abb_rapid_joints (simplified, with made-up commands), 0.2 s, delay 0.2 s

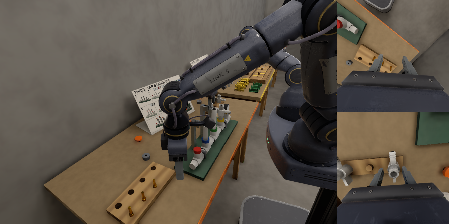R joints 21 50 -7 81 -20 43 -1, 509 -404 65, 0 0 -100, 17 98 0, 52. L joints 19 22 -6 92 -18 59 5, 440 420 241, 0 0 -100, -36 93 0, 55. Torso joints 594. Base. Camera 281 785 628, 39 -80 -45, -91 -40 -9
T_ROB_R: MoveAbsJ [20.9,49.6,-6.6,81.1,-19.7,42.6,-1.1], v10, fine, tool0;
T_ROB_R: g_MoveTo 52.3;
T_ROB_L: MoveAbsJ [18.8,21.9,-6.3,91.9,-18.4,58.9,5.1], v10, fine, tool0;
T_ROB_L: g_MoveTo 55.4;
Set_torso [593.6];
Set_base [0.0,0.0,0.0];

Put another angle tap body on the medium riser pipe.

T_ROB_R: MoveAbsJ [20.8,49.5,-6.6,81.3,-19.7,42.5,-1.0], v10, fine, tool0;
T_ROB_R: g_MoveTo 16.3;
Set_base [0.0,-0.1,0.0];
